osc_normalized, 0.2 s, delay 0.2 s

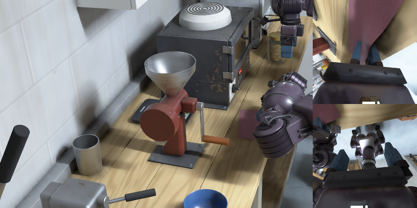R 458 -31 219, 0 0 -100, 0 -100 0, 94. L 510 169 28, 58 18 -80, -76 -22 -60, 21. Camera 208 1736 1021, 36 -79 -50, -92 -37 -8

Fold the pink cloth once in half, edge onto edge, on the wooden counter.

[0.000, 0.000, 0.000, 0.000, 0.000, 0.000, -1.00, -0.048, 0.011, 0.063, -0.061, 0.192, 0.000, 0.39]
